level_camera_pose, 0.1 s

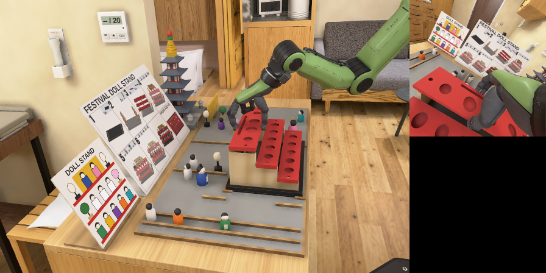R 96 444 943, -1 100 -5, -97 0 26, 64, tips 13 7 124, 24 85 125, 6 85 125, -10 43 56. Base. Camera 592, -3 45 89, 100 7 0
R524611486499600495403500526064t500500500i500500500m500500500r500500500 B500500500

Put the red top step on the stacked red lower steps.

R524612486499600495404500526048t505545490i498478497m499480496r500499501
